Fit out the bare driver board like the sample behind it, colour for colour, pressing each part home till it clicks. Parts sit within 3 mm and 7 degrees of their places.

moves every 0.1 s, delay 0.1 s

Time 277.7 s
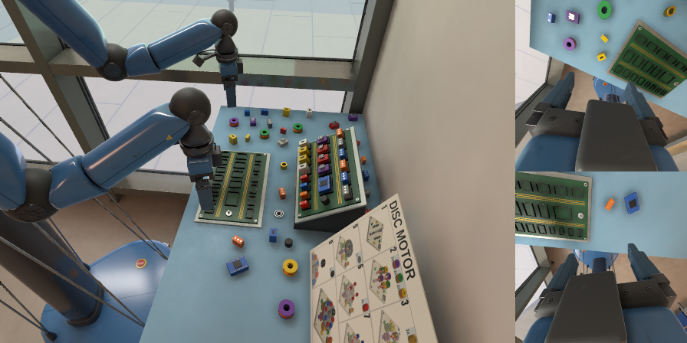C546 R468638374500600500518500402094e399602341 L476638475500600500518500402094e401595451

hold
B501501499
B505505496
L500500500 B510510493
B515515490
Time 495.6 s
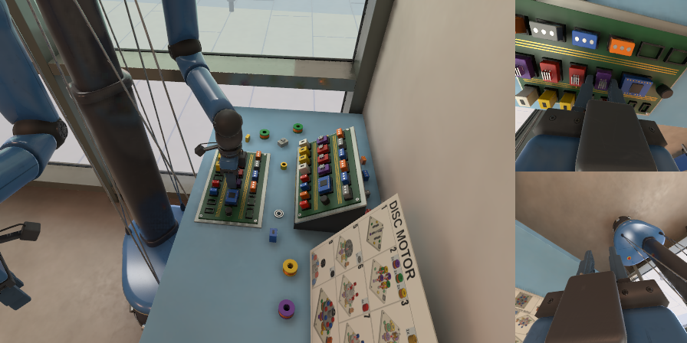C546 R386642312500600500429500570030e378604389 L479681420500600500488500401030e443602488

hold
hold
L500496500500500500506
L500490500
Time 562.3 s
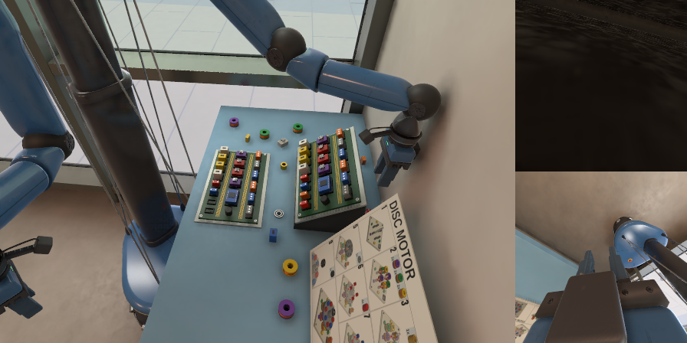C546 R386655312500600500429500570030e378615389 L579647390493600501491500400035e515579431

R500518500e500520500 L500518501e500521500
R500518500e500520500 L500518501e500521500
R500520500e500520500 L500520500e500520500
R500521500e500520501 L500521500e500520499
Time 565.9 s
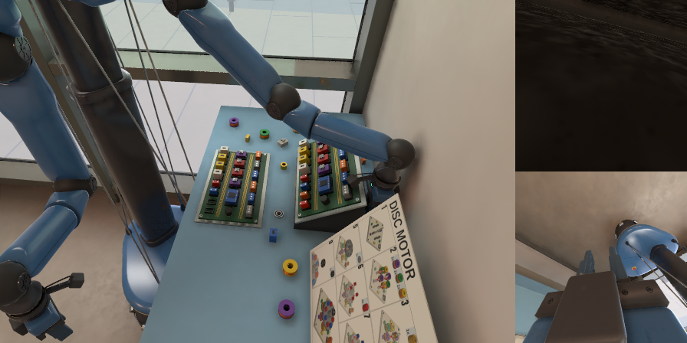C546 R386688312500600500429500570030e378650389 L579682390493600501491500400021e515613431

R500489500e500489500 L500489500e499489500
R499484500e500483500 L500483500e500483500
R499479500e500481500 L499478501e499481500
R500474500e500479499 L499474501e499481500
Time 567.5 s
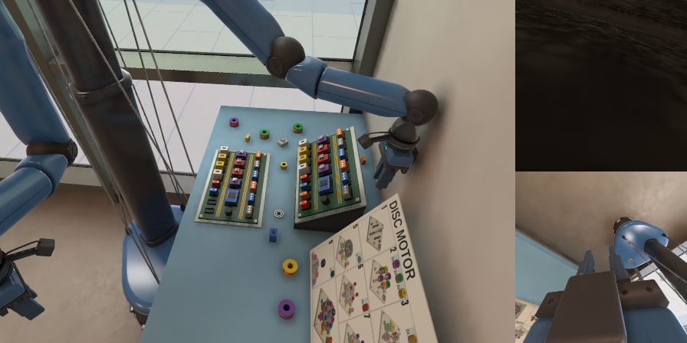C546 R386654312500600500429500570030e378619389 L579648390493600501491500400021e515583431

R500481500e500480501 L500480500e500480500
R500480501e500480500 L500480500e500480500
R500482501e500480501 L500482500e500480499
R500486500e500480502 L500486500e500479499
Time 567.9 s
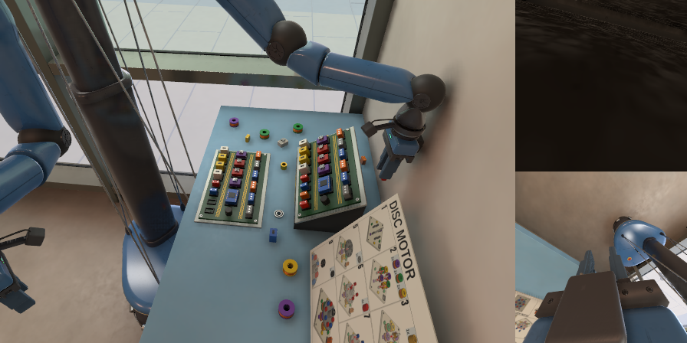C546 R386645312500600500429500570030e378610389 L579640390493600501491500400021e515574431

R500492500 L500492500
hold
hold
hold
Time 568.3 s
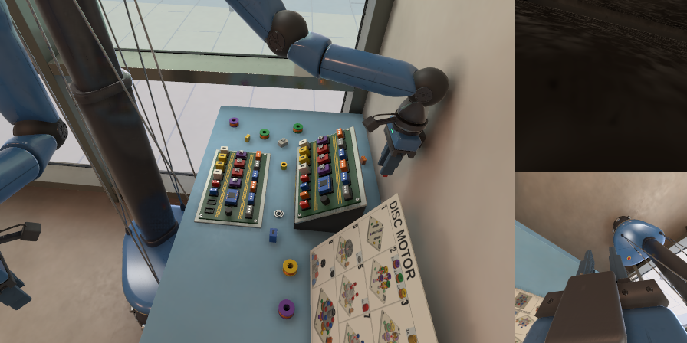C546 R386643312500600500429500570030e378605389 L579637390493600501491500400021e515568431

hold
hold
L495499501
L490499501
L484500501
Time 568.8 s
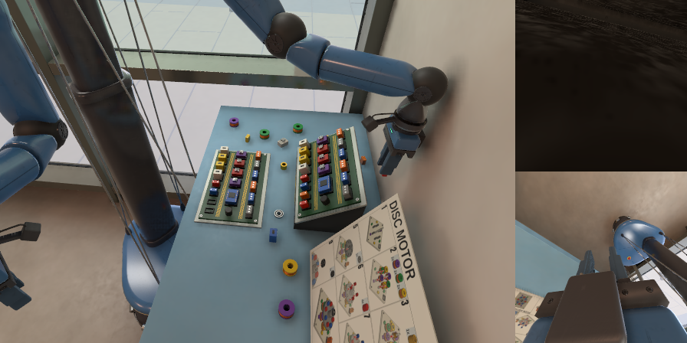C546 R386643312500600500429500570030e378605389 L578637390493600501491500400021e515570431

L481500501
L476501501
L473501501500501500500
L468502502501505500500
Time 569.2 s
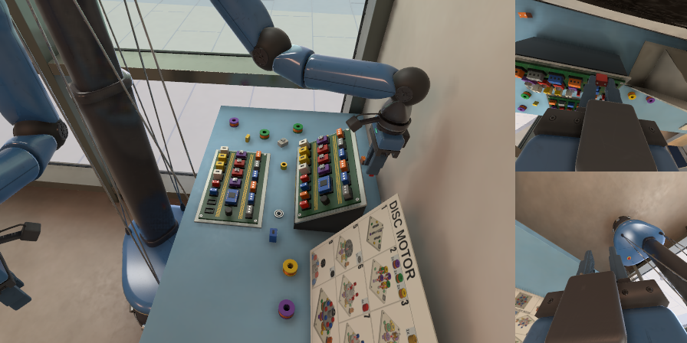C546 R386643312500600500429500570030e378605389 L569637390493600500490500400021e507578434

L464502502501508501500
L462503502500511501500
L461503502500513500500
L461505502500514500500
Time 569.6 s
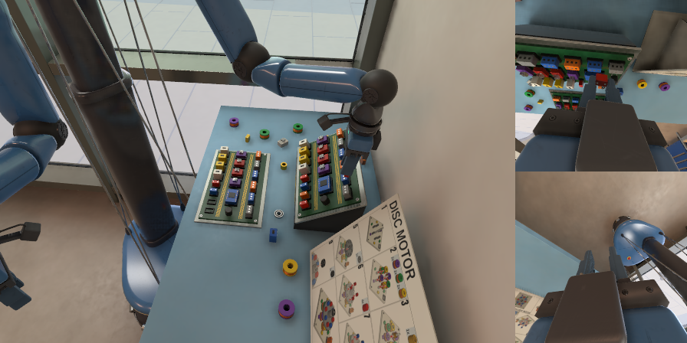C546 R386643312500600500429500570030e378605389 L553638391494600502477500403021e495589437

L461506502500514501500
L461507502500515501500
L463508501500516501500
L464509501500517501500
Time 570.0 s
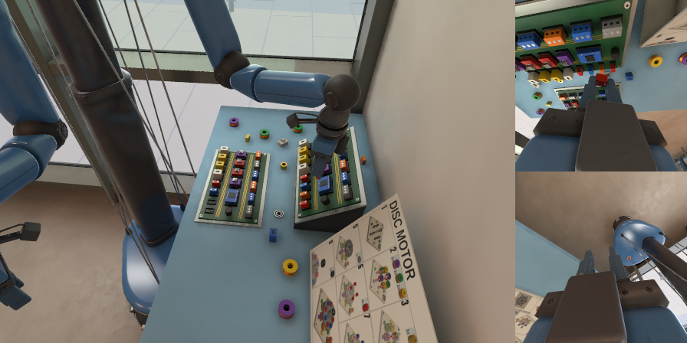C546 R386643312500600500429500570030e378605389 L536641392494600503455500411021e482596442

L465509501500517500500
L466510501500516500500
L466511500501516501500
L466511500500517501500
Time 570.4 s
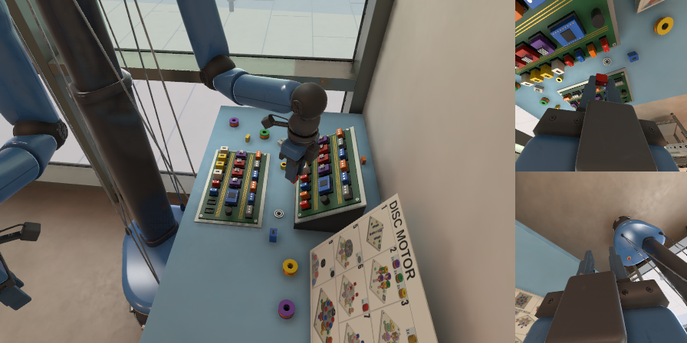C546 R386643312500600500429500570030e378605389 L520645392495600505434500425021e472601447

L466511501500517500500
L466510502500516500500
L467510502500516501500
L468511502500517501500
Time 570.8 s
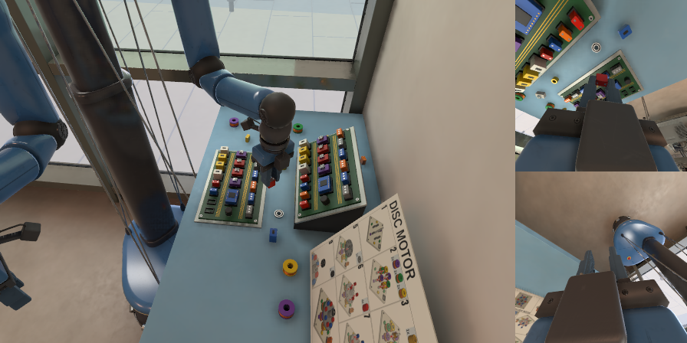C546 R386643312500600500429500570030e378605389 L505650392496600507417500444021e464603453

L467511502500517500500
L466511502500517500500
L466512502500517501500
L466513502500516501500
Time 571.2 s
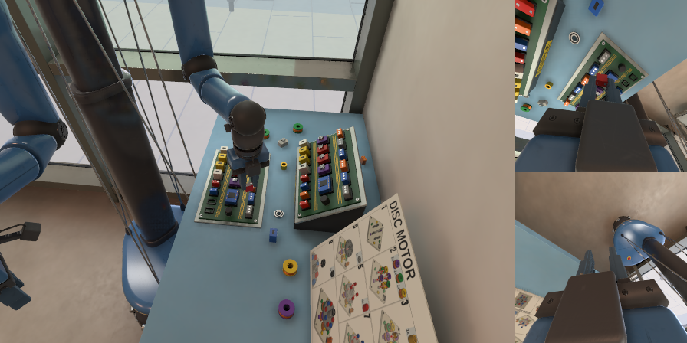C546 R386643312500600500429500570030e378605389 L490655393498600508405501468021e457604460

L466513502500515500500
L466512502500514500500
L467511502499513501500
L470512501500512501500
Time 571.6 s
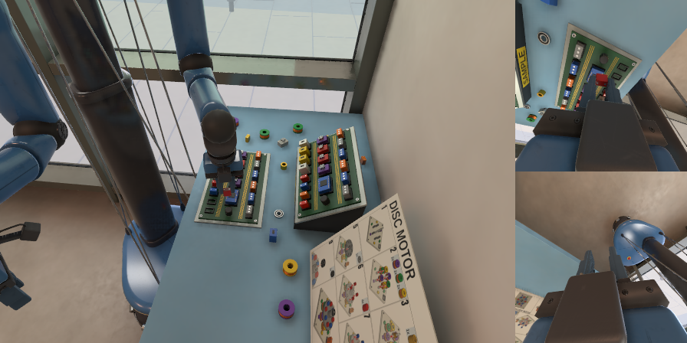C546 R386643312500600500429500570030e378605389 L475661394500600508401501490021e454605465

L473512500500510501500
L478515501500508501500
L484517501500507501500
L490517500500506500500
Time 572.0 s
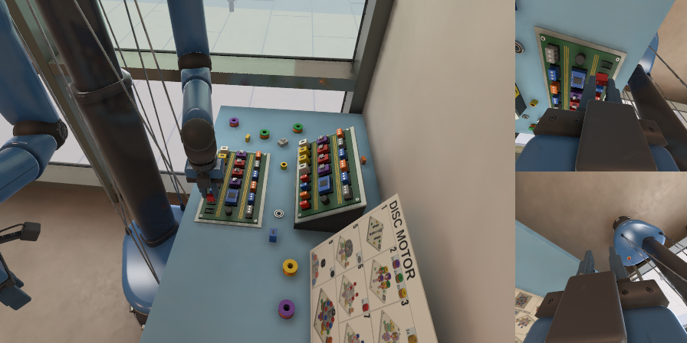C546 R386643312500600500429500570030e378605389 L464667394500600508400500505021e453605468

L494517500500505500500
L497515500
L500513500
L500510500
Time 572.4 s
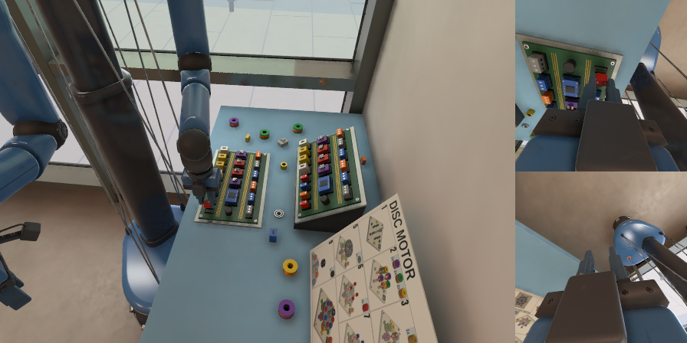C546 R386643312500600500429500570030e378605389 L462674394500600509401500511021e453605468

L500507500
L500503500
hold
hold
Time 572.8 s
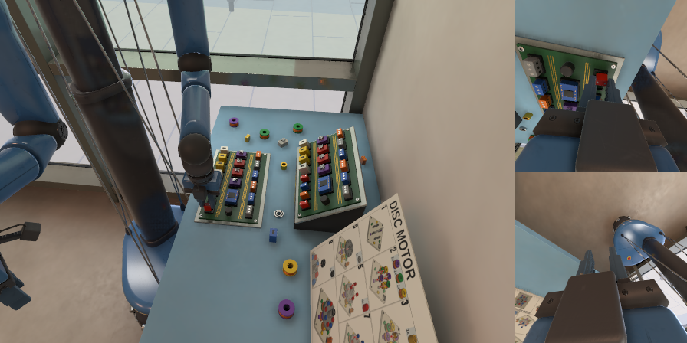C546 R386643312500600500429500570030e378605389 L462677394500600509401500510021e453605468

L501499500
hold
L501500499
L500502500
L500502500
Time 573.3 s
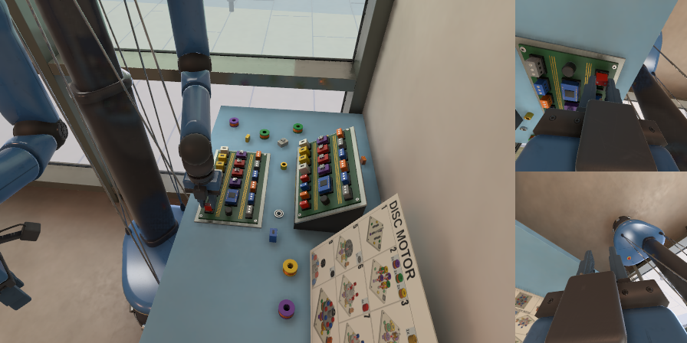C546 R386643312500600500429500570030e378605389 L463677394501600509401500510021e453605467

L500502500
L500503499
L500503499
hold
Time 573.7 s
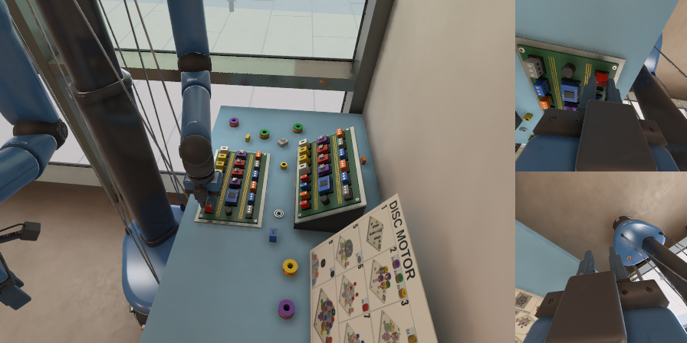C546 R386643312500600500429500570030e378605389 L463678394501600509401500510021e453605467

hold
L500503499
L500504499
L500505499
L500506499
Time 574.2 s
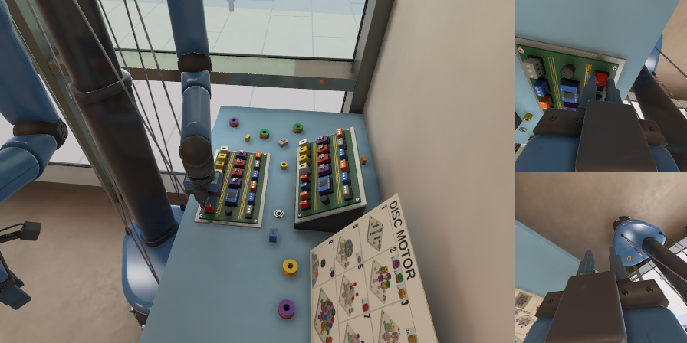C546 R386643312500600500429500570030e378605389 L463678394501600509401500510021e453605467

L500506499
L500505499
L500506499
L500507499
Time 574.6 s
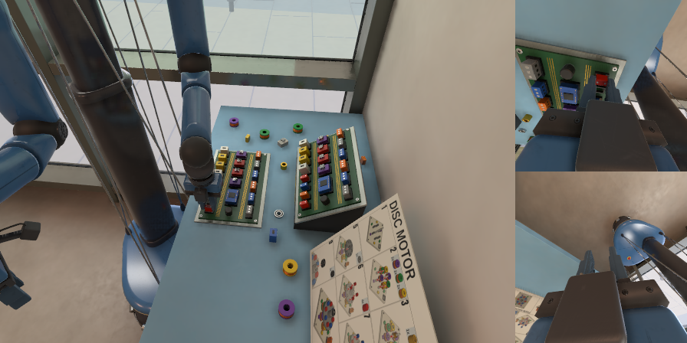C546 R386643313500600500429500570030e378605389 L463679394501600509401500510021e453605466

L500507500
L500507500
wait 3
L500506500
L500504500
L500503500
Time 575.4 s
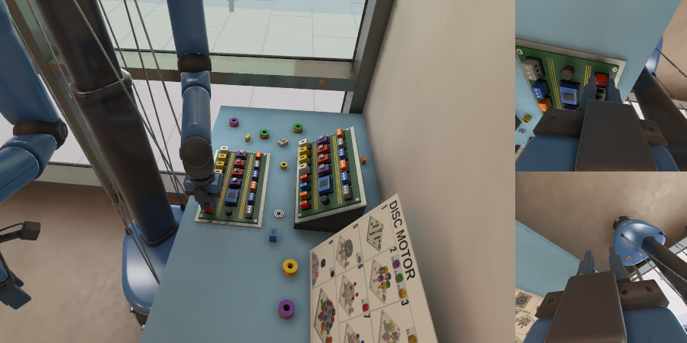C546 R386643313500600500429500570030e378605389 L463679394501600508401500510021e453605466

L500502500
L499501500
hold
L499500500
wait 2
L499500500500500500515
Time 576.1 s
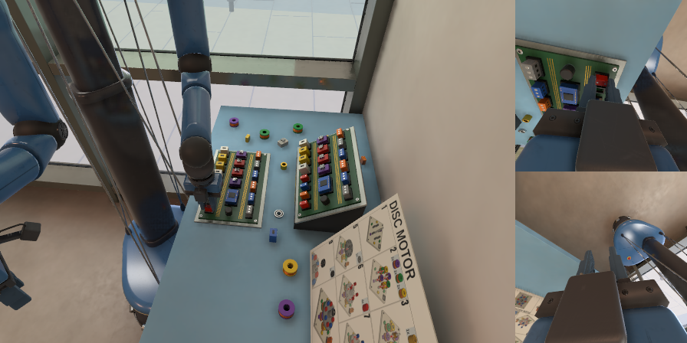C546 R386643312500600500429500570030e378605389 L463679394501600509401500510021e453605467

L499500500500500500507
hold
hold
hold
hold
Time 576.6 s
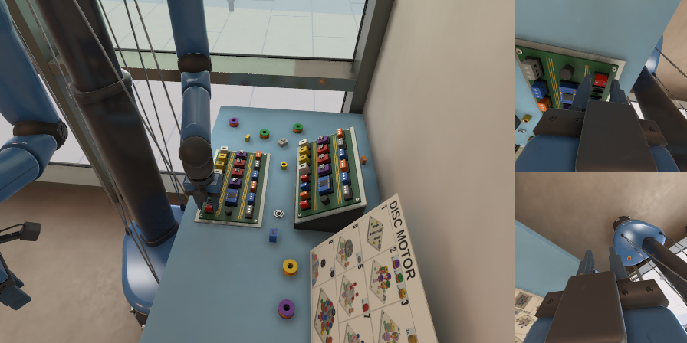C546 R386643312500600500429500570030e378605389 L462679394501600509401500510031e453605467

hold
hold
R500500500
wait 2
L500495500500500500540
L501491500500500500540
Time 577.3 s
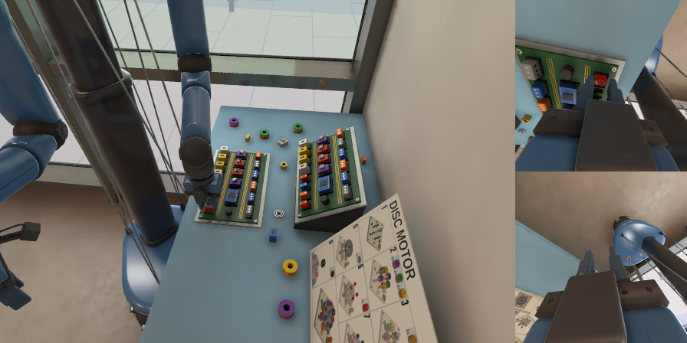C546 R386643312500600500429500570030e378605389 L462679394501600509401500510028e453605467

L500486501500500500540
L500482501500500500540
L503478502500499500540
L508475504499497500535
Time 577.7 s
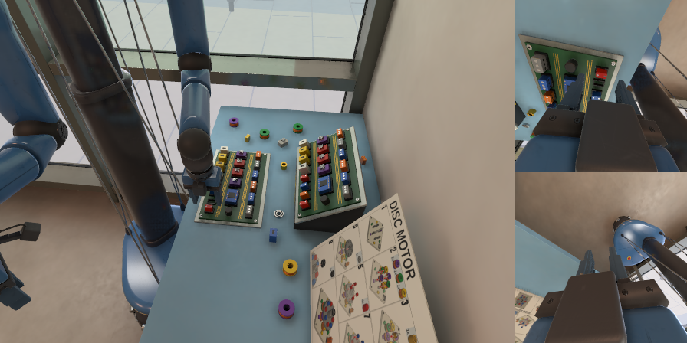C546 R386643312500600500429500570030e378605389 L463672394501600508401500510066e453605468

L515475507499494500500
L523477510500491500500
L529481513499489500500
L533484515499488500500
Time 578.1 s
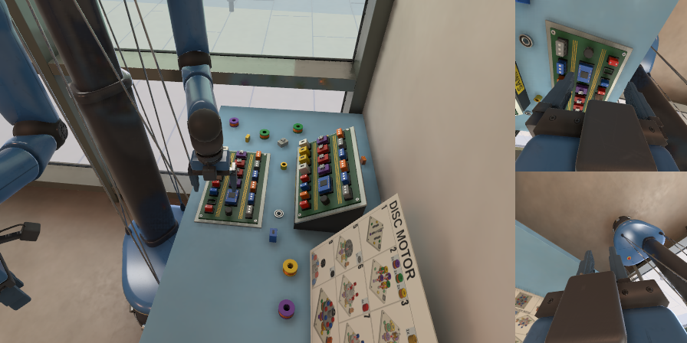C546 R386643312500600500429500570030e378605389 L471661398500600507400500500094e452605471

L535487516499488500500
L535489516499487499500
L535489516499486499500
L536488516499486499500
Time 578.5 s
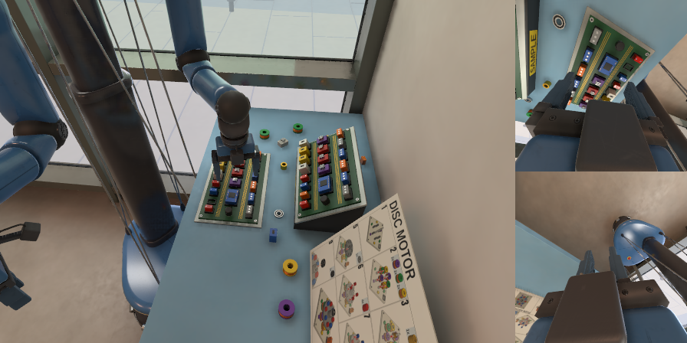C546 R386643312500600500429500570030e378605389 L486656405498600504402499480094e451605473

L536488515499485499500
L536489515499484499500
L536490516499484498500
L537490517499484498500
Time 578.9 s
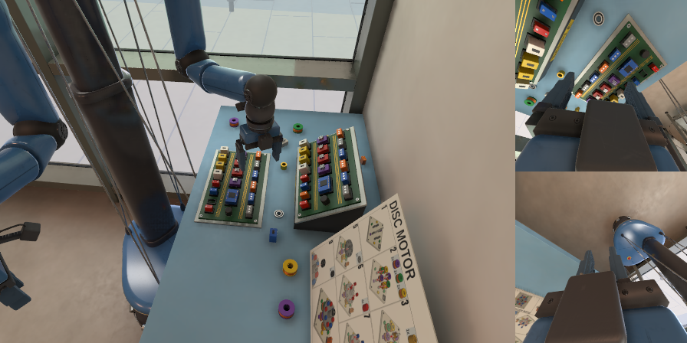C546 R386643312500600500429500570030e378605389 L502651412498600502409499458094e451605471

L537491517499484498500
L536493518499484498500
L535493518499484498500
L535492518499483499500
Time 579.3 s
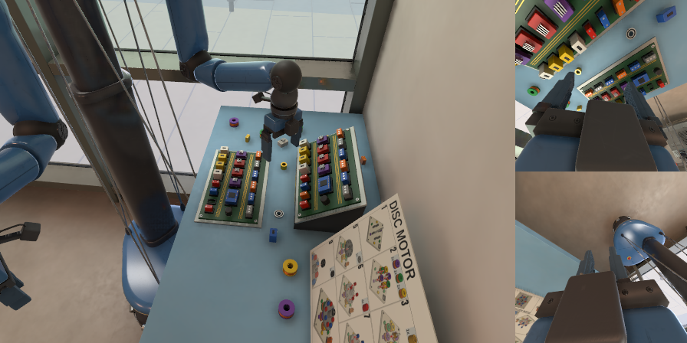C546 R386643312500600500429500570030e378605389 L517647420500600499422500437094e454605467

L536491517499483499500
L536492517499484498500
L535492518499485498500
L535492519499485498500
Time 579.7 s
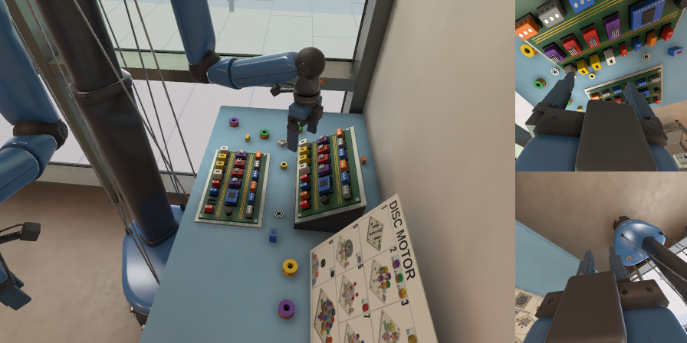C546 R386643312500600500429500570030e378605389 L533643427502600497440499420094e461605464

L536493519500485498500
L536494519500486498500
L536495519500486498500
L536496519500487498500
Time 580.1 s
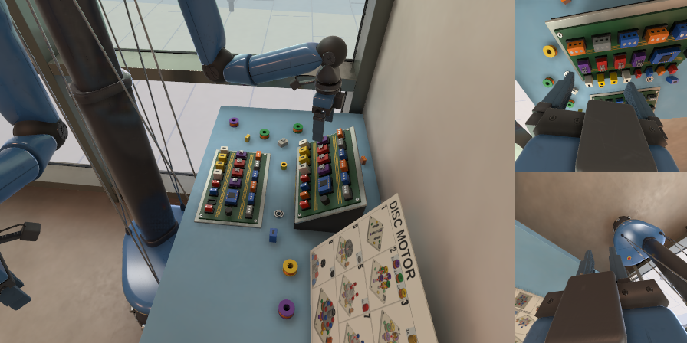C546 R386643312500600500429500570030e378605389 L549640436505600497460500408094e471603462

L536497519500488498500
L536498518500488498500
L537499517500489498500
L536499515500491499500
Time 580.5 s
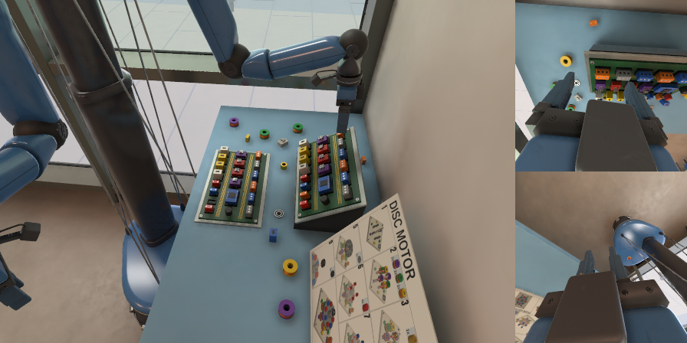C546 R386643312500600500429500570030e378605389 L565640444508600498478500402094e483600462

L534499514500495499500
L532499513500498499500
L529500512
L525503512
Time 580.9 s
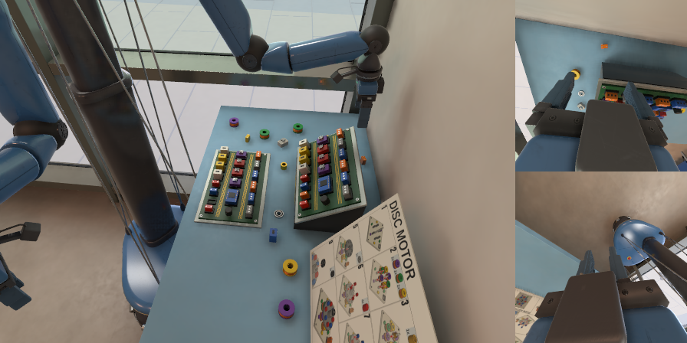C546 R386643312500600500429500570030e378605389 L580640450509600499485500401094e495594462

L521508509
L517511507
L511513505
L507514503
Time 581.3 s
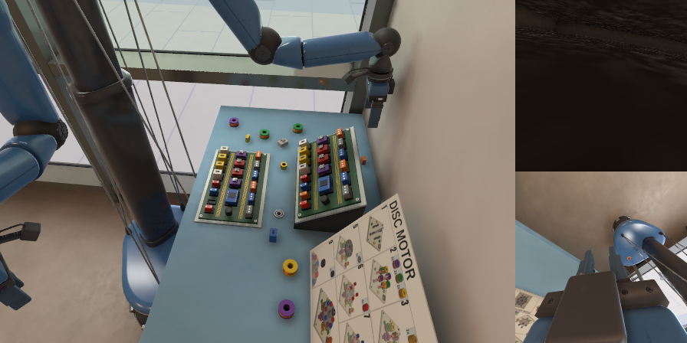C546 R386643312500600500429500570030e378605389 L589644454509600499485500401094e504589463

L503513501
L501511500
L500509500
L501506500
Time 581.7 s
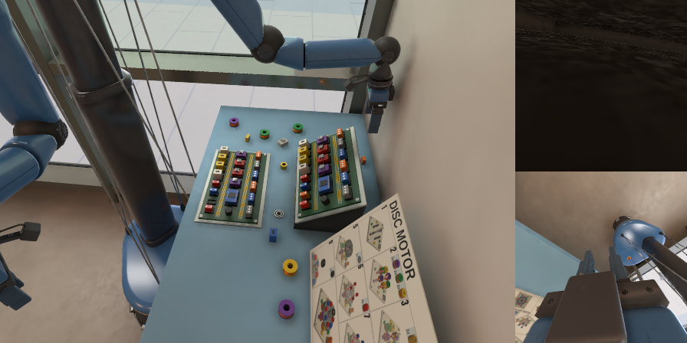C546 R386643312500600500429500570030e378605389 L590649455509600499485500401094e505588463

L501503500
hold
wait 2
R500501500 L499501500
R500506500e500505500 L499506500e500505500
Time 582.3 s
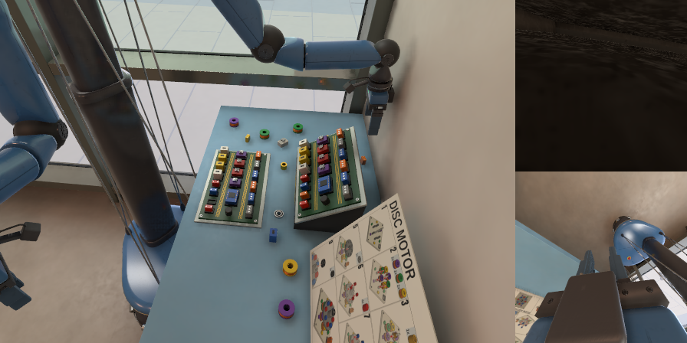C546 R386643312500600500429500570030e378605389 L590651455509600499485500401094e505588463

R500514500e500513500 L500514500e500513500
R500520500e500519500 L500520500e500519500
R500524500e500521501 L500524500e500520500
R500525500e500520502 L500525500e500520500
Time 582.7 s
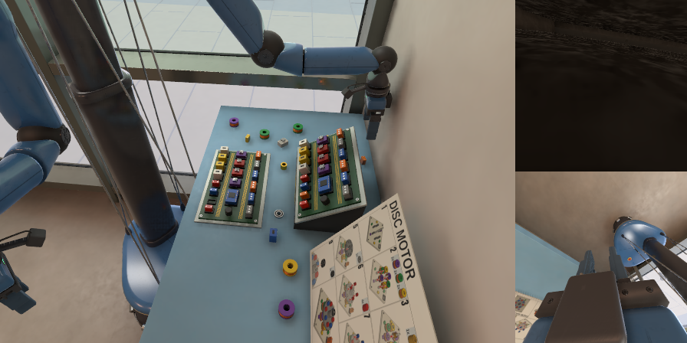C546 R386649312500600500429500570030e378610389 L590656455509600499485500401094e505593463

R500522500e500520501 L500522500e500520500
R500520500e500520500 L500519500e500520500
R500519500e500520500 L500519500e500520500
R499519500e500520500 L500519500e500520500
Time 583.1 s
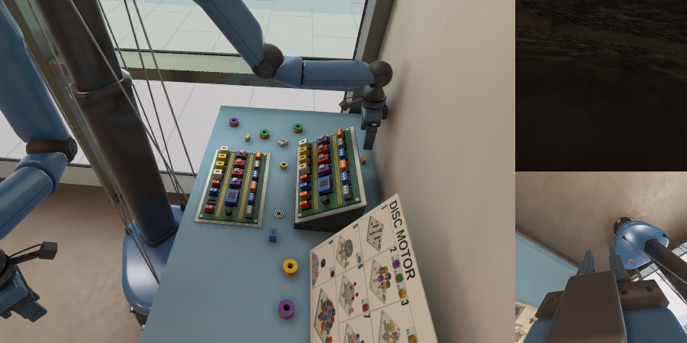C546 R386659312500600500429500570030e378619389 L590667455509600499485500401094e505602463

R500518500e500520500 L500519500e500520500
R500519500e500520500 L500519500e500520500
R500520500e500520500 L500520500e500520500
R500520500e500520500 L500519500e500520500
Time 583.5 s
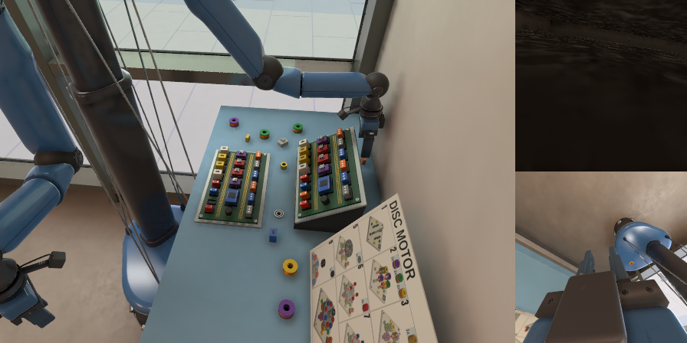C546 R386668312500600500429500570030e378628389 L590675455509600499485500401094e505611463

R500517500e500520500 L500517500e500520500
R500512500e500520498 L500512500e499520500
R500506500 L499506500
hold
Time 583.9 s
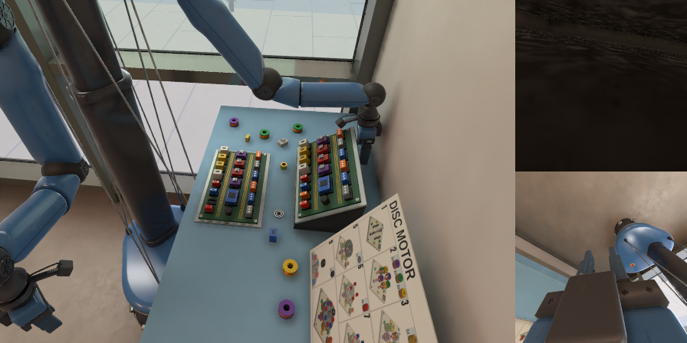C546 R386675312500600500429500570030e378636389 L590683455509600499485500401094e505620463

L500500500
R499501501
hold
L500500500500500500497
